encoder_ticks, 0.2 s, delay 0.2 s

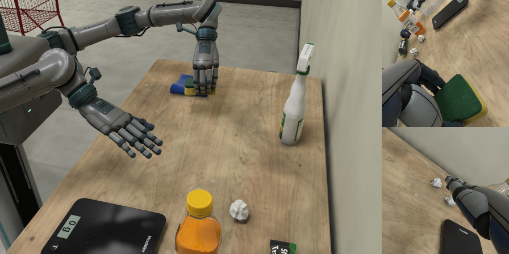R joints 148 67 57 125 48 94 -139, 510 -231 1000, 15 -5 -99, 96 -24 16, 27, tips 55 104 74, 27 141 91, 4 150 97, -17 141 93, -39 120 81. L joints 104 39 94 66 -25 -99 -22, 608 138 978, 2 0 -100, -14 99 0, 48, tips 16 -14 122, 21 -78 123, 4 -75 123, -13 -73 120, -28 -72 108. Torso joints 661. Camera 805 -831 1529, -18 79 -58, 97 23 0
3728,2808,2701,3468,2591,3120,464,27,55,104,74,27,141,91,4,150,97,-17,141,93,-39,120,81,3233,2492,3112,2794,1759,918,1797,48,16,-14,122,21,-78,123,4,-75,123,-13,-73,120,-28,-72,108,661

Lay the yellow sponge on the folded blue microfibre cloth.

3727,2808,2700,3469,2590,3120,466,27,55,104,74,27,141,91,4,150,97,-17,141,93,-39,120,81,3243,2617,3103,2827,1864,784,1736,34,15,-19,122,21,-76,123,4,-72,123,-12,-70,119,-28,-71,108,662
